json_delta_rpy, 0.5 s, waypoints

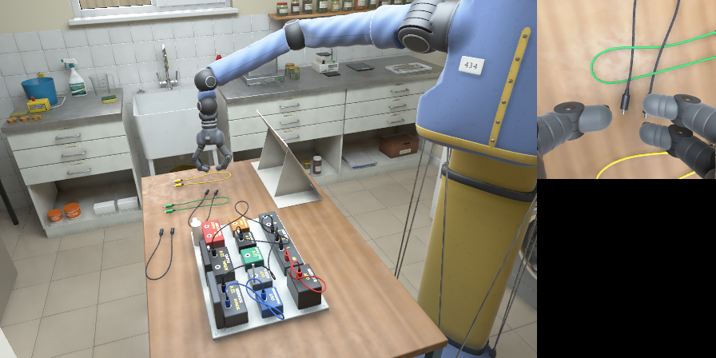R 487 -854 117, 15 15 -98, 69 -72 -1, 26, tips 0 -25 159, 15 23 160, -15 23 160. Base. Camera 1306 315 871, -60 -62 -50, -70 71 -3

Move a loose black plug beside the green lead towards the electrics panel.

{"arm": {"position": {"x": -10.0, "y": -21.5, "z": -16.7}, "rotation": {"roll": -0.4, "pitch": -0.1, "yaw": -3.0}, "thumb": {"thumb_x": 0.0, "thumb_y": -0.1, "thumb_z": -0.1}, "index": {"index_x": 0.0, "index_y": 0.1, "index_z": -0.1}, "middle": {"middle_x": 0.0, "middle_y": -0.4, "middle_z": -0.1}}, "base": {"forward": 0.0, "left": 0.0, "turn_left": 0.1}}
